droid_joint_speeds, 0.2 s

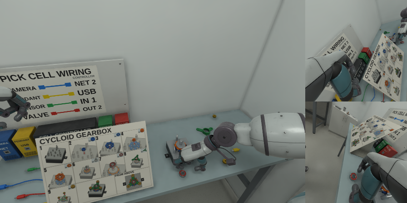R joints 8 86 -28 122 91 -33 -36, 426 -362 904, 0 0 -100, 52 85 0, 28, tips 24 25 133, 24 92 135, 9 55 92. L joints 109 63 -90 111 98 -59 -2, 643 217 1228, 0 0 -100, -65 76 0, 8, tips 24 -38 133, 26 -79 136, 9 -54 93. Torso joints 554. Base. Camera 129 -38 1553, 75 -35 -56, -42 -91 0

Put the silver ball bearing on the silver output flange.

[0.11, -0.36, -0.03, -0.09, -0.35, -0.23, 0.16, 0.77, 0.000, 0.000, 0.000, 0.000, 0.000, 0.000, 0.000, 0.000, 0.000, 0.00, 0.00, 0.00, 0.00, 0.00, 0.00, 0.00, 0.93, 0.000, 0.000, 0.000, 0.000, 0.000, 0.000, 0.000, 0.000, 0.000, 0.000, 0.000, 0.000, 0.00]
